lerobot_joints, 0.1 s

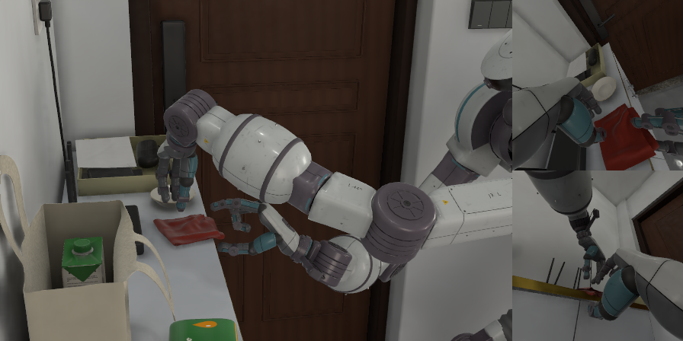R joints 64 11 -44 106 104 64 -89, 839 -11 958, 98 -13 -17, 12 -33 94, 41, tips 21 23 153, 22 114 154, 9 54 93. L joints 122 14 -62 57 90 -78 -35, 936 -50 1027, 7 3 -100, -27 96 1, 34, tips 21 -31 153, 30 -85 155, 6 -85 154. Torso joints 307. Camera 1044 1404 1679, -18 -91 -37, -98 19 1
{"right_j1.pos": 63.7, "right_j2.pos": 10.8, "right_j3.pos": -44.3, "right_j4.pos": 105.6, "right_j5.pos": 104.0, "right_j6.pos": 64.4, "right_j7.pos": -89.3, "right_grip.pos": 34, "right_thumb_x.pos": 21.4, "right_thumb_y.pos": 23.1, "right_thumb_z.pos": 153.1, "right_index_x.pos": 21.9, "right_index_y.pos": 114.0, "right_index_z.pos": 154.4, "right_middle_x.pos": 8.5, "right_middle_y.pos": 54.4, "right_middle_z.pos": 93.3, "left_j1.pos": 121.9, "left_j2.pos": 14.2, "left_j3.pos": -62.4, "left_j4.pos": 57.3, "left_j5.pos": 90.0, "left_j6.pos": -78.2, "left_j7.pos": -35.2, "left_grip.pos": 28, "left_thumb_x.pos": 21.0, "left_thumb_y.pos": -31.2, "left_thumb_z.pos": 153.3, "left_index_x.pos": 29.6, "left_index_y.pos": -85.3, "left_index_z.pos": 155.0, "left_middle_x.pos": 5.8, "left_middle_y.pos": -85.1, "left_middle_z.pos": 154.3, "t1.pos": 307.1}

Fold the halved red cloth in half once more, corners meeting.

{"right_j1.pos": 63.7, "right_j2.pos": 10.8, "right_j3.pos": -44.3, "right_j4.pos": 105.6, "right_j5.pos": 104.0, "right_j6.pos": 64.4, "right_j7.pos": -89.3, "right_grip.pos": 31, "right_thumb_x.pos": 21.4, "right_thumb_y.pos": 23.7, "right_thumb_z.pos": 153.1, "right_index_x.pos": 21.9, "right_index_y.pos": 108.1, "right_index_z.pos": 154.4, "right_middle_x.pos": 8.8, "right_middle_y.pos": 54.4, "right_middle_z.pos": 93.2, "left_j1.pos": 122.0, "left_j2.pos": 14.2, "left_j3.pos": -62.4, "left_j4.pos": 57.2, "left_j5.pos": 90.0, "left_j6.pos": -78.2, "left_j7.pos": -35.2, "left_grip.pos": 28, "left_thumb_x.pos": 21.2, "left_thumb_y.pos": -31.4, "left_thumb_z.pos": 153.4, "left_index_x.pos": 29.8, "left_index_y.pos": -85.8, "left_index_z.pos": 155.2, "left_middle_x.pos": 5.9, "left_middle_y.pos": -85.2, "left_middle_z.pos": 154.3, "t1.pos": 307.0}
